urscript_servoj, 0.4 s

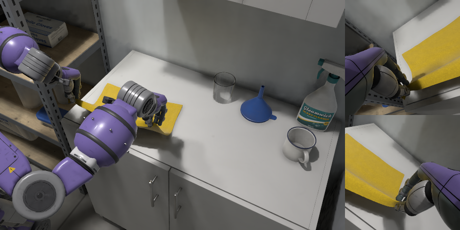R joints -6 50 26 104 62 -67 -14, 370 -463 144, 0 0 -100, 99 13 0, 1, tips 15 38 125, 21 54 125, 4 53 126, -12 47 121. L joints 74 -15 -93 86 -148 106 -74, 340 -191 143, -7 4 -100, -98 -19 6, 0, tips 15 -38 126, 21 -54 126, 4 -53 125, -12 -47 122. Torso joints 527. Camera -163 -823 872, 59 32 -74, 48 -88 0
servoj([-0.1023, 0.8788, 0.4612, 1.8077, 1.0899, -1.1629, -0.2466]) # right
rq_move(254) # right
set_thumb([0.015, 0.038, 0.125]) # right
set_index([0.021, 0.054, 0.125]) # right
set_middle([0.004, 0.053, 0.126]) # right
set_ring([-0.012, 0.047, 0.121]) # right
servoj([1.2840, -0.2586, -1.6264, 1.5033, -2.5744, 1.8485, -1.2949]) # left
rq_move(254) # left
set_thumb([0.015, -0.038, 0.126]) # left
set_index([0.021, -0.054, 0.126]) # left
set_middle([0.004, -0.053, 0.125]) # left
set_ring([-0.012, -0.047, 0.122]) # left
set_torso([0.527])

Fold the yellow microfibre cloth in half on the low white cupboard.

servoj([-0.0127, 0.9087, 0.3837, 1.7675, 1.0816, -1.1689, -0.2198]) # right
rq_move(255) # right
set_thumb([0.016, 0.051, 0.120]) # right
set_index([0.021, 0.047, 0.123]) # right
set_middle([0.004, 0.049, 0.124]) # right
set_ring([-0.012, 0.047, 0.122]) # right
servoj([1.3346, -0.2355, -1.6310, 1.4943, -2.5458, 1.7956, -1.3133]) # left
rq_move(255) # left
set_thumb([0.016, -0.055, 0.121]) # left
set_index([0.020, -0.045, 0.123]) # left
set_middle([0.004, -0.050, 0.124]) # left
set_ring([-0.012, -0.048, 0.122]) # left
